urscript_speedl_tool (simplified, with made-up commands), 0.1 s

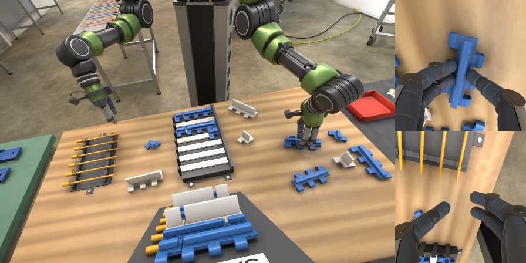R -366 454 478, -4 100 8, -45 -9 89, 27, tips 0 -22 145, 12 21 146, -12 21 146. L 318 545 390, -1 99 -14, 12 14 98, 12, tips 0 16 146, 12 -14 147, -12 -14 147. Base. Camera 576, -8 77 64, 100 10 0

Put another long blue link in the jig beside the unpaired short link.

right: speedl(in_tool([0.000, 0.000, 0.000, 0.00, 0.00, 0.00]), a=5)
right: rq_move(201)
right: set_thumb([0.000, 0.000, 0.000])
right: set_index([0.000, 0.000, 0.000])
right: set_middle([0.000, 0.000, 0.000])
left: speedl(in_tool([0.000, 0.000, 0.000, 0.00, 0.00, 0.00]), a=5)
left: rq_move(255)
left: set_thumb([0.000, -0.017, -0.005])
left: set_index([0.000, 0.016, -0.004])
left: set_middle([0.000, 0.000, 0.000])
set_base([0.000, 0.000, 0.00])
